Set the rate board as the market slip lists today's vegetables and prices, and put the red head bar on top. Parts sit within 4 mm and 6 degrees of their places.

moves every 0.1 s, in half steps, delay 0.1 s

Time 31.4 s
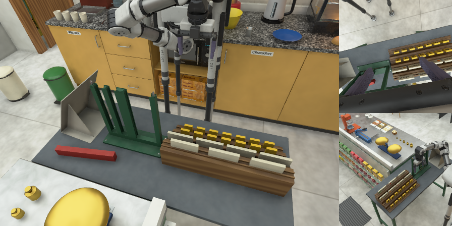C545 R518604430500600500594500466110e443582464

hold
R500494500
R500480500e500482500
R500464500e500464500
R500452500e500454500
R500450500e502454499
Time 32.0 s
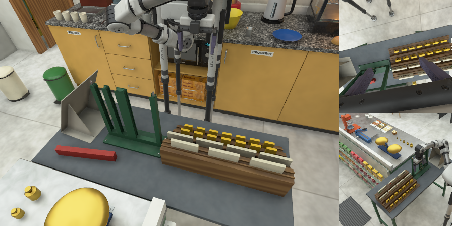C545 R518599430500600500594500466110e443578464

R500452500e502454499
R500464500e498458501
R500482500e496474501
hold
hold
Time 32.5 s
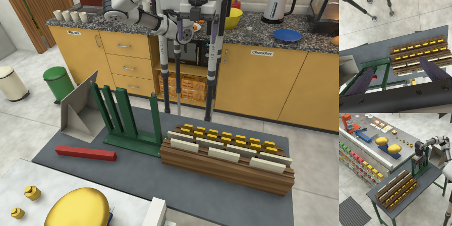C545 R518590430500600500594500466110e443567464

hold
hold
R484500491499504498460
R466500482499508498460
R454502476499512496460
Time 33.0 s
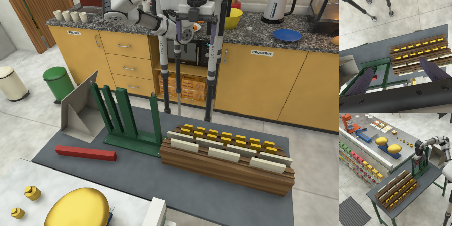C545 R516590428501600500593499464110e442568464

R451502472497512497500
R446504472497514497460
R442504471497514497460
R436504473497516497460
R432504474497516497466e474516534
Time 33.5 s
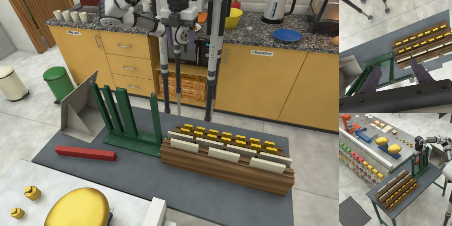C545 R502591421504600497588495453070e436574469

R430504473496518495500e477498552
R427504472496518495500e482494553
R420504476496518495500e481508544
R417504479496520495500
R414506483496520495500e482514540
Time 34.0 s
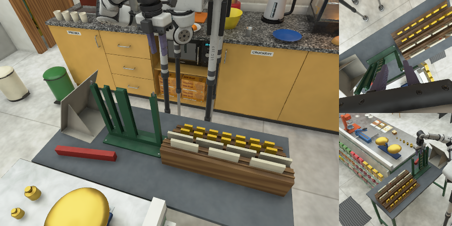C545 R482592414508599493579489440036e430576480

R413506485494520496500e488496553
R411502488494520496500e489496550
R411502492496522495500e488506540
R412502496496522495500
R413504500496522495500
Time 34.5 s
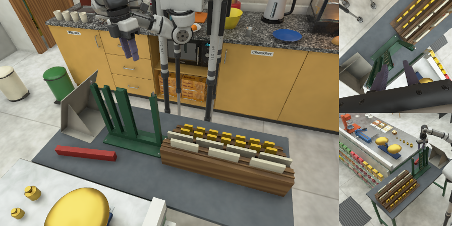C545 R459593411511599488565483426036e426578492

R411502507496522495500
R408502510496522495500
R408504514496522495500e493510536
R409506518496522495500e501490548
R412504521494522496500e501490548
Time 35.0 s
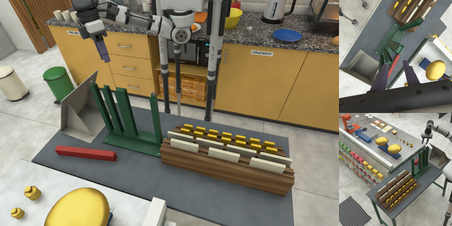C545 R435594413514597482548477415036e423582501

R413502525494522496500e498502539
R414502527496520495500
R413502529496520495500
R416500533496520495500
R419498536496520495500
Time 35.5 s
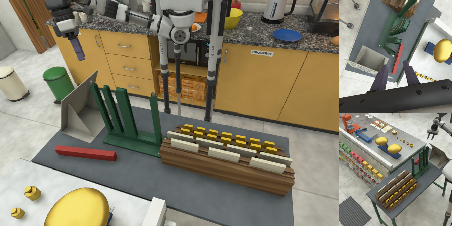C545 R412594420515596475530472409036e423583510

R422498537496520495500
R422502539496518495500
R426504542497518497500
R430504543497518497500
R434500543497516497500
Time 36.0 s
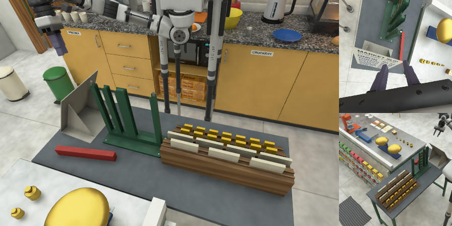C545 R391595431514594469512468406036e423585515

R438500542499514496500
R443500543499514496500
R446500541497514497500
R451500538497512497500
R460500532499510498500
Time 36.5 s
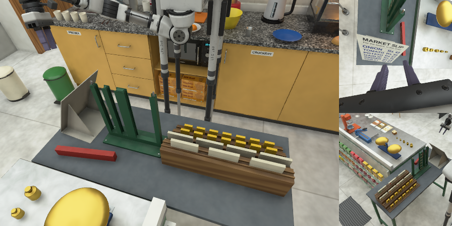C545 R375595442514593465499465406036e423586518

R477500518
hold
hold
hold
R509500490500502500500
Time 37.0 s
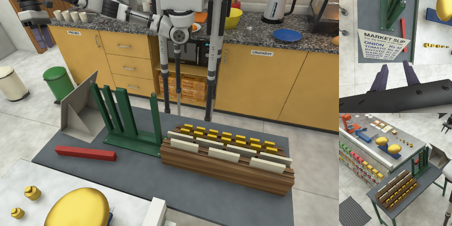C545 R371595445513593465495465406036e423585518

R521500482503502501500
R535502471504504501500
R545504464506504500500
R556506454507506502500
R568506445509508501500
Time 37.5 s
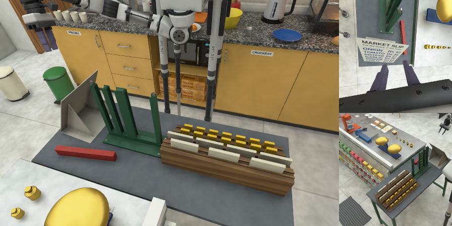C545 R379595439511594468493468405036e423585518

R578508442509508501500e505482490
R581508441509508501500e505482484
R585510444511508501500
R588512447511508501500
R589510451509508503500
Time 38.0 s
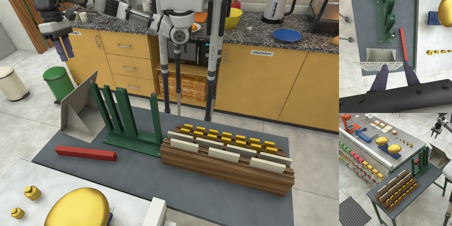C545 R401598423508597476486477404036e424582514

R590506453509508503500
R594506453511508501500
R595508455511508501500
R596510459509508501500
R597510463509508501500
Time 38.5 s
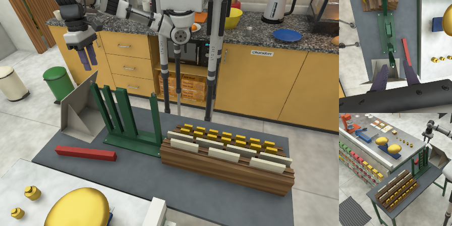C545 R425600411504599485479486403036e426576505

R599510467511510501500
R599508467511508501500e515484444
R593508469509508501500e511496439
R583506472509508501500e514496440
R575504477509506501500
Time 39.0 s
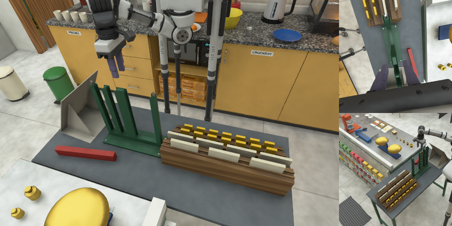C545 R451602402501600494471494405036e429572491

R567504479507504502500
R556504483504504501500
R545504485504504501500e509504465
R534502488e504514467
R525502492502502499500e501516472
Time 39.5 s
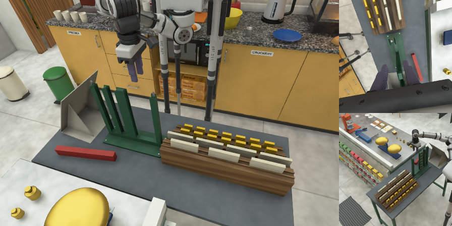C545 R466603398500600499467499406036e434570480

R514502497
hold
hold
hold
R510502492500500500490
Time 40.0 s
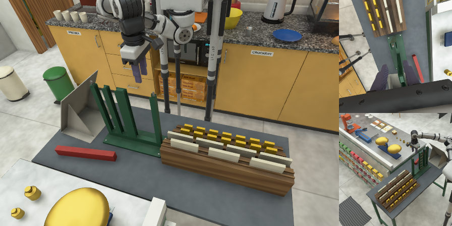C545 R468604397500600500466500406036e434572476

R525504485
R542504480
R552506474
R567510467
R579514459
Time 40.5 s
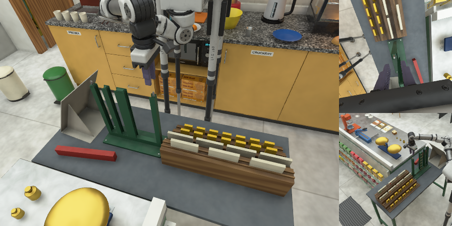C545 R478605392500600500466500406026e437571470

R586516456
R590516455
R592514454e548522423
R593514452e553528421
R593516452
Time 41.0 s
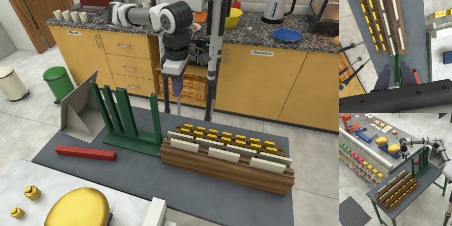C545 R501609380500600500466500406026e448572453

R594516453
R592514454
R589516451
R589514451
R592512452
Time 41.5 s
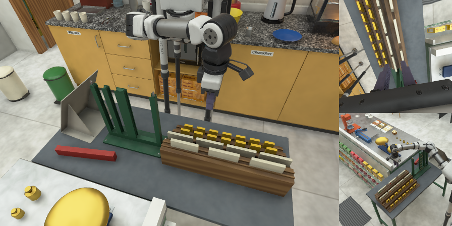C545 R526613367500600501466500406026e467575436

R592512454
R593514456
R592520454
R590526453
R585538457
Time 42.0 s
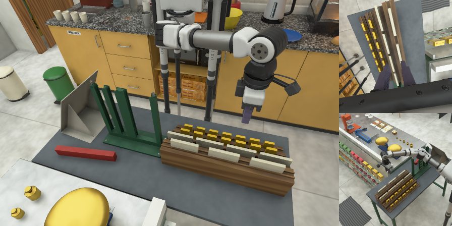C545 R550617355500600501466501406026e493579425

R580552460
R570568464
R557580470
R541586478
R528584484
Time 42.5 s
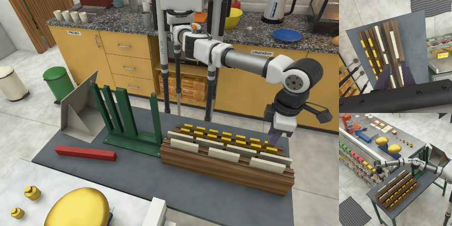C545 R569634346500600501466500406026e518590420

R518576490
R511568494
R506558498
R502546499
R500534500
